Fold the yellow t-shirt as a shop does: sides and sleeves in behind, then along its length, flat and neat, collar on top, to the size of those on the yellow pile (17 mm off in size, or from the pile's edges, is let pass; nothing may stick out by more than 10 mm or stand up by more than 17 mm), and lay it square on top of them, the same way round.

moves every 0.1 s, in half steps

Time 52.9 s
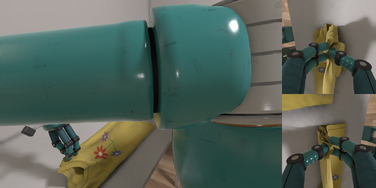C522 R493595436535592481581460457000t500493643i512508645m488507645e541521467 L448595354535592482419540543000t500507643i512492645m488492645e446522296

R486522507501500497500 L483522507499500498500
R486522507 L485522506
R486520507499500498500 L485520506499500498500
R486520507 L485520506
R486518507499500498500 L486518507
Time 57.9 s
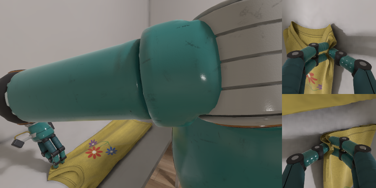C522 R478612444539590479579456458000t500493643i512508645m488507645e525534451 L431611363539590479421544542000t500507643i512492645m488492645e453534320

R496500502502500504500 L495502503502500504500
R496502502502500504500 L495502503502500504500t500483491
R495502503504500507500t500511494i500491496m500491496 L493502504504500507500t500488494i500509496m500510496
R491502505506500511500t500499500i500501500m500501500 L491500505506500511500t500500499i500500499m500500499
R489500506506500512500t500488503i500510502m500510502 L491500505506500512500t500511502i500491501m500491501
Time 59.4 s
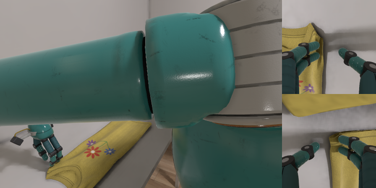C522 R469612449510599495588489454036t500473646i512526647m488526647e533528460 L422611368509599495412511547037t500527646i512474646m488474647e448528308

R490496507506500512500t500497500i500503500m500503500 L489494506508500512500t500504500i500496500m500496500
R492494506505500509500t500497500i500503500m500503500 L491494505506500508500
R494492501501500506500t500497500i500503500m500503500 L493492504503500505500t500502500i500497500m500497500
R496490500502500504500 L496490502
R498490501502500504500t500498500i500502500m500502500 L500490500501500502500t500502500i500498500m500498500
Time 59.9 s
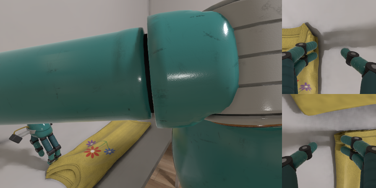C522 R467610450502600499588497453044t500469646i512530647m488530647e535527462 L420609369502600499412502547045t500531646i512470647m488470647e448526305

R498488501 L500488500501500502500
R498486501501500502500t500498500i500502500m500502500 L498486501501500502500t500502500i500498500
R497486499t500499500 L498486501501500502500i500499500m500499500
R500486500t500499500 L500486500501500502500i500499500m500499500
R500484500 L500484500t500501500
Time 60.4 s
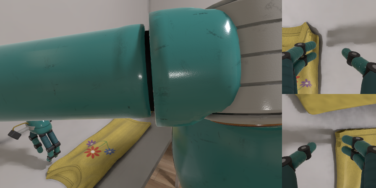C522 R466606450501600500588499453048t500467646i512532647m488532647e536524463 L420606369500600500412500547048t500533646i512468646m488468647e447524304

R501482502501500502500 L498482501
R500482500 L498482501
R500484500 L500482500
R499490498 L500488500
hold
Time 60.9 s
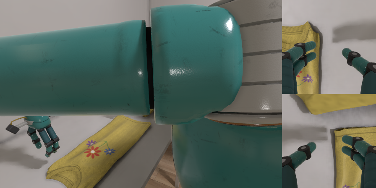C522 R466602450500600500588500453049t500467646i512532647m488532647e537522464 L420601369500600500412500547049t500534645i512468646m488468647e447522303

hold
hold
R502500499 L506500503
R505502497t500499500i500501500m500501500 L514500509501500502500i500499500m500499500
R509504495 L522500516
R511504494 L526500520
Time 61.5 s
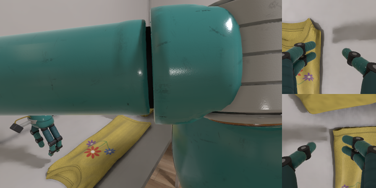C522 R467603450500600500589500453050t500466646i512533647m488533647e537522464 L423601371499600500412499547050t500534645i512467646m488467647e447522303

R512506494t500499500i500501500m500501500 L531500525
R515506490501500502500t500499500i500501500m500501500 L535502529t500501500i500499500m500499500
R517508489 L542502532501500502500
R517510489t500499500i500501500m500501500 L544504533i500499500m500499500
R519512488t500499500i500501500m500501500 L547506534t500501500
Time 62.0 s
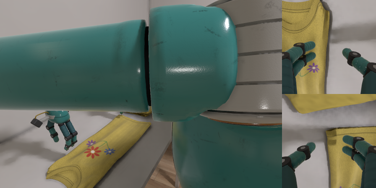C522 R471604447499600501589501454051t500465646i512534647m488534647e540522466 L433602379498600501412498547051t500535645i512466646m488466647e448522308

R519512488501500502500t500498500i500502500m500502500 L550506535t500501500i500499500m500499500
R518510486t500499500 L548504536501500502500
R517510485t500499500 L548506536t500502500i500499500m500499500e508496532
R518510486t500499500 L548510536i500499500m500499500
R519510488501500502500i500501500m500501500 L547510534501500502500i500498500m500498500
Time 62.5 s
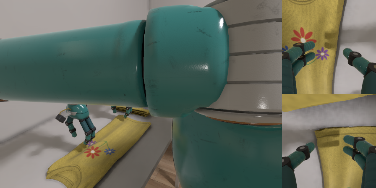C522 R476607444498600501589502454054t500464646i512535647m488535647e543523468 L444603387498600501412497547053t500536645i512466646m488466647e450522317

R519508488e510494506 L545514531
R519508488t500499500i500501500m500501500 L542516530t500501500
R515506490 L540518529
R513508491501500502500 L537520528501500502500t500501500i500499500m500499500
R512506492 L531518525
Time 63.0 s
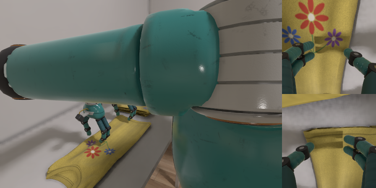C522 R480609440497600502589504454056t500463645i512536647m488536647e545523469 L457608396496600502412496547056t500537645i512464646m488464647e453525325

R512506492t500499500i500501500m500501500 L526514520
R510504493 L519510515
R506504495 L514508509
L509504504
hold
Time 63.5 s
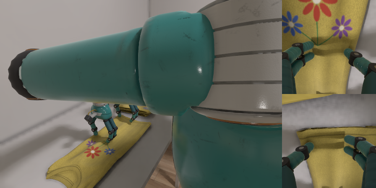C522 R483611439496600502588504454057t500462645i512536647m488537647e546523469 L462611400496600502412496547057t500537645i512464646m488464647e455527329

hold
hold
R500502500 L498502501
R500506500 L499506498
R500510500 L501510497
R500510500 L499510498
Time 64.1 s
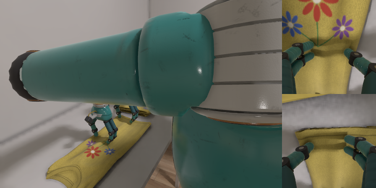C522 R482612439496600502589504454057t500462645i512536647m488537647e546524469 L462612400496600502412496547057t500537645i512464646m488464647e456528329

R500510500 L500510500
R500510500 L500510500
R500508500 L500508500
R502506499i500501500m500501500 L500506500t500501500i500499500m500499500
R504504498 L502504499
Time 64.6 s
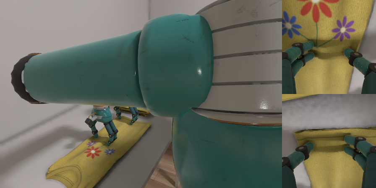C522 R483614439496600502589504454057t500462645i512537647m488537647e545525469 L462614400496600502412496547057t500538645i512463646m488464646e456529329

R505504497t500499500 L504502498t500502500i500498500m500498500
R506502499i500502500m500502500 L505502497t500501500
R508502498t500498500i500503500m500503500 L507502496t500501500i500497500m500497500
R508502498 L507502496t500501500
R509502495t500498500i500503500m500503500 L509502495i500497500m500496500
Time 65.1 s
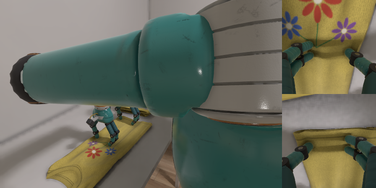C522 R484614438496600502588504454060t500461645i512538646m488538646e546525469 L464614399496600502412496547060t500539645i512462646m488462646e456529329

R509502495t500498500i500503500m500503500 L509502495t500501500i500497501
R507502496t500498500i500504500m500503500 L507502496t500501500i500497501m500496501
Rm500503500 L505502497i500497501
R504502498i500503501m500503501 L505502497
hold
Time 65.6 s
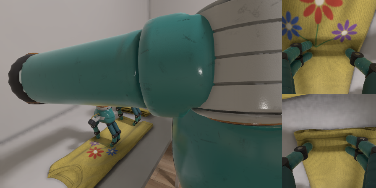C522 R486614437496600502588504454063t500460645i512540646m488540646e547525470 L465614398496600502412496547063t500540645i512460647m488460647e455529328

hold
L502502499i500498500m500499500
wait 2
R504502498 Lm500499500
R505502497501502502500m500502500 L501502497
R508502498 L503502496501502502500
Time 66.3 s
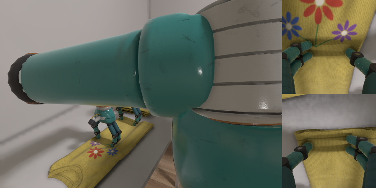C522 R486614437496600502588504453063t500460645i512540647m488540647e547525470 L466614398496600502412496547063t500540645i512460647m488460647e455529328

R509504495500502500500t500498501 L504502498m500499500
R509504495500504500500i500502500 L505502497500504500500m500500501
R509502495 L505502497i500499500m500500501
R510502497500502500500t500499500 L505502497500502500500m500501500
R510502497500504500500m500501500 L505502497500502500500m500499500
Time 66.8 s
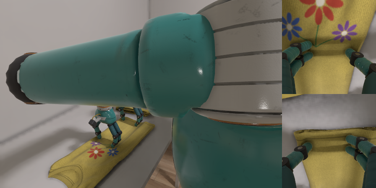C522 R488614436496600502587504451064t500459646i512539647m488540647e548525470 L467614397496600502413496549063t500540645i512460647m488461647e455529328

R509502495 L505502497500504500500
R507500496 L504500498i500499500
R504496498 L502496499m500499500
R501488502 L502488499
R498480501i500501500 L502482499i500500501
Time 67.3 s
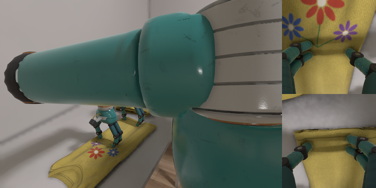C522 R490613435496600502586504450065t500458646i512541647m488540647e549524471 L467613397496600502414496551063t500540645i512460647m488460647e455528327

R500476500t500501500m500499500 L500478500i500501500
R500478500t500505500i500496500m500496500 L498478501
R500480500t500508499i500494500m500494500 L500478500
R499482498t500500499i500499500m500499500 L501480497
R497484499t500497500m500502500 L499486498
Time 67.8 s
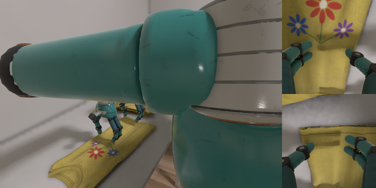C522 R490607435496600502586504450057t500463645i512538647m488537647e550521472 L467607397496600502414495551063t500540645i512461647m488460647e454524326

R498490501i500502500 L500492500
hold
hold
hold
L498500501
R500500500500502500500 B499499502
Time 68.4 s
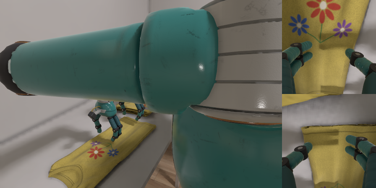C522 R490606435496600502586504450063t500459646i512539647m488539647e550520472 L467606397496600502414496551063t500540645i512461647m488460647e454524326

L496502502500502500500 B498497505
R500502500500504500500 L497502504500504500500 B497495507
R501502502 L496500505500504500500 B496493509
R501500502500504500500 L494500505500504500500 B495491511
R499500503500506500500 L492500506500506500500 B495490514
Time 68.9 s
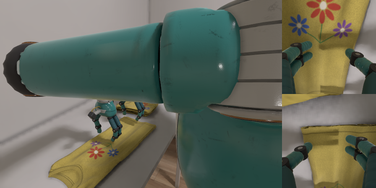C522 R490606435496600502586504449063t500459646i512539647m488539647e550520473 L467606397496600502414496551063t500540645i512461647m488460647e457524325

R499500503500506500500 L493500508500506500500 B494489515
R499500503500506500500 L491500509500506500500 B494489516
R498500501500508500500 L490500507500508500500 B493488517
R499500503500508500500 L488500507500508500500 B493487518
R499502503500508500500 L489500509500508500500 B493486519
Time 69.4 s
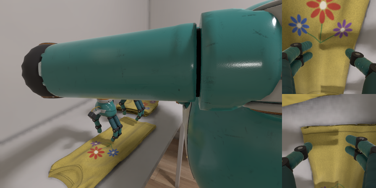C522 R490606435496600502586504449063t500459646i512539647m488539647e547521476 L467606397496600502414496551063t500540645i512461647m488460647e465524324

R500500504500508500500 L489500511500508500500 B492485520
R499500503500508500500e499494498 L488500509501508502500 B492485520
R499500503500508500500e499494498 L490500508501508502500 B493486519
R498500501500508500500e500496500 L488500508500508500500 B493487519
R500504500500508500500 L488504508499506498500 B493487518
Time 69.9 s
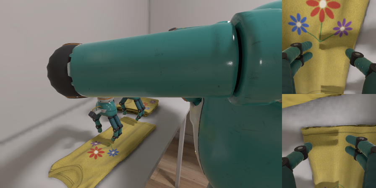C522 R490606435496600502586504449063t500459646i512539647m488539647e544520480 L468606397496600502414496551063t500540645i512461647m488460647e475525325

R498500501500506500500 L489500506500506500500 B493488517
R499498503500506500500 L490498507501506502500 B494489515
R499500502500506500500 L492500507500506500500 B494490514
R498500501500504500500 L493502504500506500500 B495491512
R500500500500504500500 L495502504 B496492510
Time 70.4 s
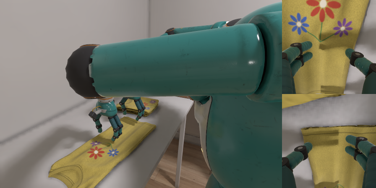C522 R490606436496600502586504449063t500459646i512539647m488539647e542520482 L468606397496600502414495551063t500540645i512461647m488460647e482525325

R500500500 L495500503500502500500 B497494508
R500500500500502500500 L497500503500502500500 B498496506
B499498504
L498500499
hold
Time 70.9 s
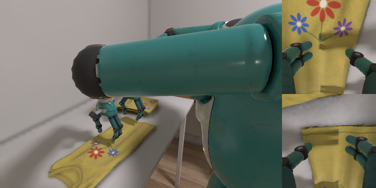C522 R490606435496600502586504449063t500459646i512539647m488539647e541520483 L468606397496600502414495551063t500540645i512461647m488460647e484525326

hold
hold
R495500497500494500500 L503500495500492500500
R488498495500486500500 L507498488500486498500
R484496494498482499500 L510498483500482498500
R482496494500480498500 L513498485500480498500
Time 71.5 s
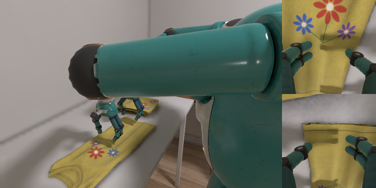C522 R488605434497600501590504457063t500459646i512539647m488539647e540520482 L469605395496600502410496543063t500540645i512461647m488460647e484525324

R480496493500478500500 L513498485500478498500
R477498491500476500500 L512498483500476500500
R475498490500474500500 L514498482500474500500
R474498488500472500500t500501500 L516498482500472498500m500501500
R474498486500472498500 L517498484500472498500
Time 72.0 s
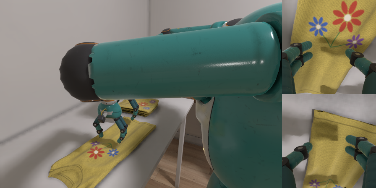C522 R482605432497600501597503476063t500459646i512539647m488539647e536521479 L472605391496600501403496524063t500540645i512461647m488460647e482524319

R474498486500472498500 L517498486500472498500
R471500482500470500500 L517500486500470498500
R470500478500468500500 L517500486500468498500
R472500478500468500500 L517500486500468498500
R472498476500468500500 L516498488500468498500
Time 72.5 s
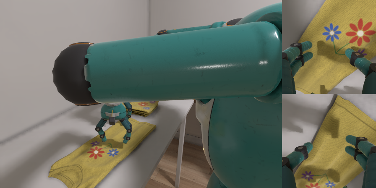C522 R474604427498600500600502507062t500460646i512539647m488539647e530522472 L477605386498600500400498492062t500540645i512461647m488461647e482524315

R472500476500466500500 L517500492500466498500
R474500476500466500500 L517500494500466500500
R475502473500466500500 L517502494500466500500
R476500471500468500500 L513502495500466498500
R478502470502468500500 L513502495500468498500
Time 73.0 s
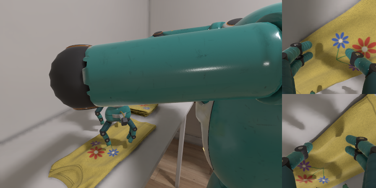C522 R467604420499600499592501538062t500460646i512539647m488539647e524524464 L482605384499600499408499461062t500540645i512461647m488461647e482524313

R478504468502466500500 L514502497500468500500
R480506470500468500500 L512504499500468500500
R483506471500470500500 L510506500502468500500
R483506471500470500500 L508506500502470500500
R485506471500470500500 L508504500500472498500
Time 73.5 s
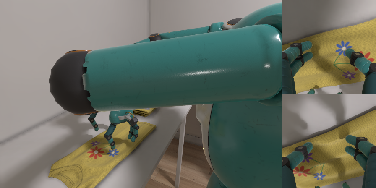C522 R462606412500600499579501562062t500460646i512539647m488539647e519526455 L484606384499600500422499438062t500540645i512461647m488461647e482526312

R485506473500474500500 L508504500500474498500
R488506474500474500500 L506506501500474500500
R490506476500476500500 L504506501500476500500
R492504477500478500500 L503506503500478500500
R493504481502482500500 L503506503502482500500
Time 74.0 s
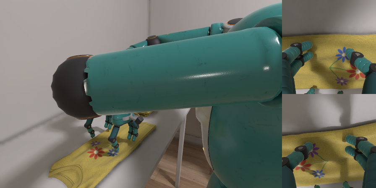C522 R458607405500600499560500580062t500460646i512539647m488539647e516528448 L486607384500600499440500420062t500540645i512461647m488461647e482528313

R494504483502484500500 L502506501502484500500
R497502488500490500500 L500502500500490500500
R499500496 L500500500
hold
hold
